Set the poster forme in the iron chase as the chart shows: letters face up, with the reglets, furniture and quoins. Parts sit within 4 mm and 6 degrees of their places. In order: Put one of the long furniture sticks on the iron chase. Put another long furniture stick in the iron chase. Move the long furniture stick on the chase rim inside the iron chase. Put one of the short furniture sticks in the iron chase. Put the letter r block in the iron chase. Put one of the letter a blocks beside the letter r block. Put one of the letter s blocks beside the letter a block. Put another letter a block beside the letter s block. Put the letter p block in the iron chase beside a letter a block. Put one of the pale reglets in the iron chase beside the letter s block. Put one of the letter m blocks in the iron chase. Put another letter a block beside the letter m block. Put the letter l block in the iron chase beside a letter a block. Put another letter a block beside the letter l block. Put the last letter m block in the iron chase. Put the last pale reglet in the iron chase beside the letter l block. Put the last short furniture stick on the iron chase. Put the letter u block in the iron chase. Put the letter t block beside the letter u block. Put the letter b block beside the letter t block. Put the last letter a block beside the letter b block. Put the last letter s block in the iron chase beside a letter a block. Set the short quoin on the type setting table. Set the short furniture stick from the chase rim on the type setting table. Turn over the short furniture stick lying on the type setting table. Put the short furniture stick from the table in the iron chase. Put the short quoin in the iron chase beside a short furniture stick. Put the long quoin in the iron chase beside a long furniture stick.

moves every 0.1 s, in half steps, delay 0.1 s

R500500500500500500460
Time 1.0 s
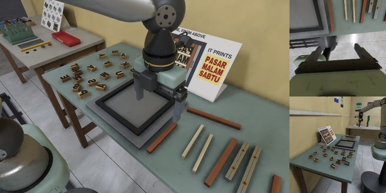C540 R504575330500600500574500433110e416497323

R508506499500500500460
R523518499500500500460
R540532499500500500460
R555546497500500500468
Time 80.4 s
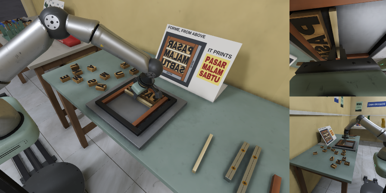C540 R484636412467589531433501426011e424542396

hold
R500500500500500500500
R500498500
R500486500
R497472499
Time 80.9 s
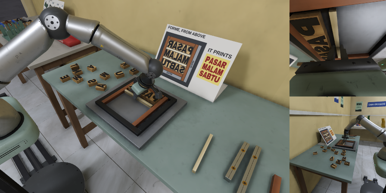C540 R485636412467589531432501426016e424542396

R492476490
R484490483
R480500478
R480506478
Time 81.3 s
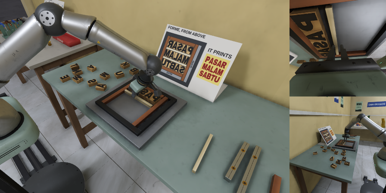C540 R483632410467589531432501427016e422538395

R488518486
R497524499
R513516516e510522513
R524506527
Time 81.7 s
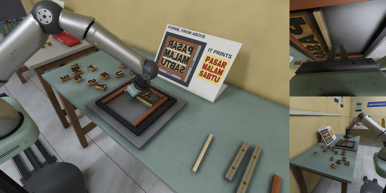C540 R480635408467589531432501427016e422537395

R521502526
R513498516
R506498508
hold
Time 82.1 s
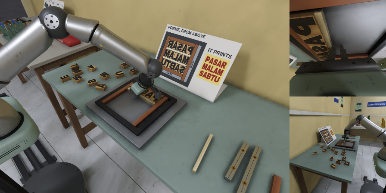C540 R484636412466589531432500426015e424542397

R498498501
R493492494
R495470493
R496452500501498497500
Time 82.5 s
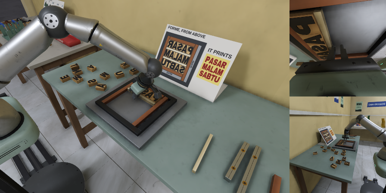C540 R483635412467589531432500426016e423541397

R484462519503484490500
R467482540504468483500
R449494560504456479500
R436498571505448474540
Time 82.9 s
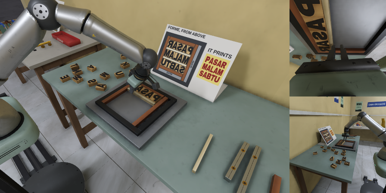C540 R479628416469591529442507419016e417533398

R434500577504444472540
R435502578502444473531
R437502578500442474500
R438500575499442477500
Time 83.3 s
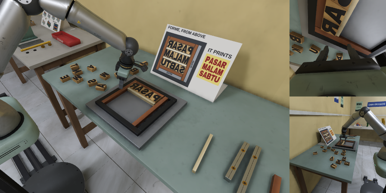C540 R465628432478595521483517403062e403523404

R436502576498442479500e445480529
R435504574496440480500e446484531
R435504574494440481500e449490529
R439504573494442481500
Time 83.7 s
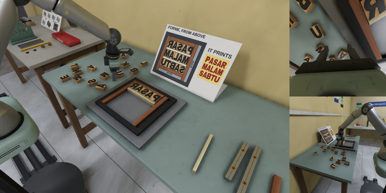C540 R450628449488599511532515406062e391519410

R443508567494446485500
R448512558493452488500
R464518543494462490500
R476520527495474493500
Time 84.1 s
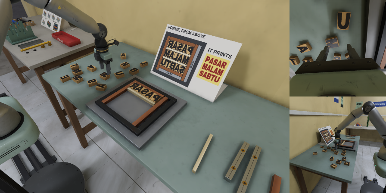C540 R438630464497600503569504427062e382518416

R490514513497486497500
hold
hold
hold
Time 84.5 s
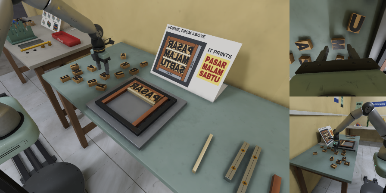C540 R434633467500600500578500437062e380520419

R501514497
R503528497501502502500
R504528498
R504520498
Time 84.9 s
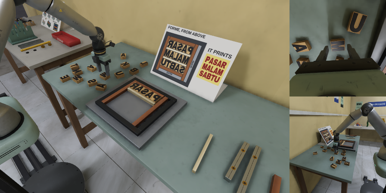C540 R435637467499600500577501436062e382521420

R500512500
R500506500500500500476
R500502500
hold
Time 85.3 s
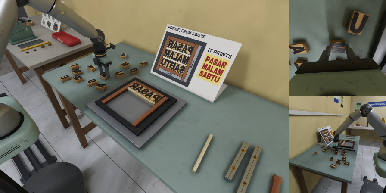C540 R435639467499600501577501436049e383523421

hold
R500498500
R500482500
R499462498500498500500
R507450491500486500500
R519448477500470500500
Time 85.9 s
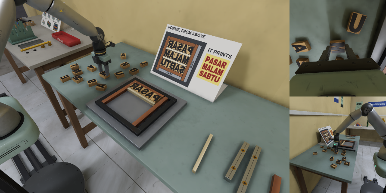C540 R435635467499600501577501437049e382521419

R537456453500452500500
R551466434500438500500
R558480425500432500500
R559492422499432498500
